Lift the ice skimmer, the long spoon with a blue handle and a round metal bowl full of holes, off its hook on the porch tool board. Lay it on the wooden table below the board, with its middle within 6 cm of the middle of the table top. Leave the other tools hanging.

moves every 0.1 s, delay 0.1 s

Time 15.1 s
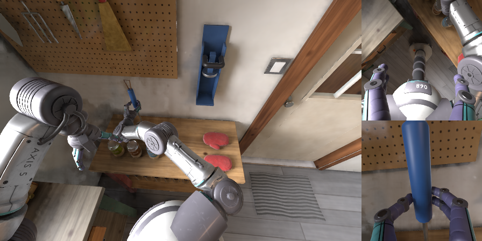C553 R445628373506499600600500494020t500485595i508516596m492516596e486601309 L454580288500600500575500566083t500550596i508451597m492451597e440564241

R500516499e501518500 L501517500e503520501
R501513499e501515500 L500513500e505518502
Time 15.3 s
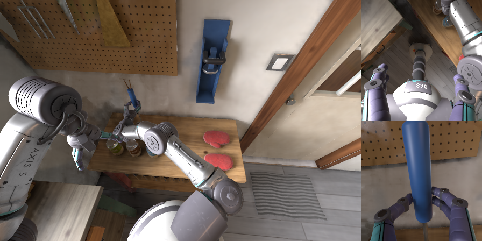C553 R445627373506499600600500494020t500485595i508516596m492516596e487600309 L454580288500600500575500566083t500550596i508451597m492451597e441564241

R501509500e501510500 L500509500e503513501
R500505500 L500505499e500506500
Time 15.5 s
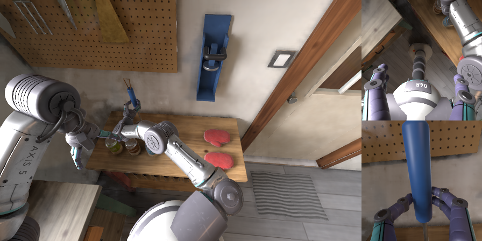C553 R445626373506499600600500494020t500485595i508516596m492516596e487599309 L454579288500600500575500566083t500550596i508451597m492451597e441563241

hold
hold
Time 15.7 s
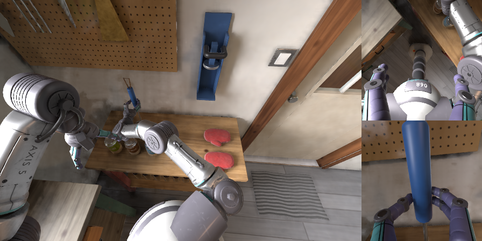C553 R445626373506499600600500494020t500485595i508516596m492516596e487599309 L454579288500600500575500566083t500550596i508451597m492451597e442564241

hold
hold
